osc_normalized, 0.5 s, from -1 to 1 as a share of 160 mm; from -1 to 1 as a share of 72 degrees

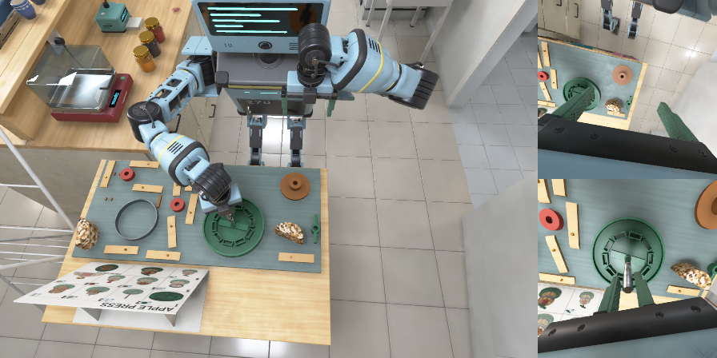R 570 -108 176, -1 -1 -100, -38 93 0, 25. L 344 123 396, 0 0 -100, 0 100 0, 110. Base. Camera 893 87 1051, -45 -7 -89, -8 100 -4

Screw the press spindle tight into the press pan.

[-0.002, 0.002, -0.001, 0.006, 0.007, 0.879, 0.55, 0.000, 0.000, 0.000, 0.000, 0.000, 0.000, -1.00, 0.000, 0.000, 0.000]
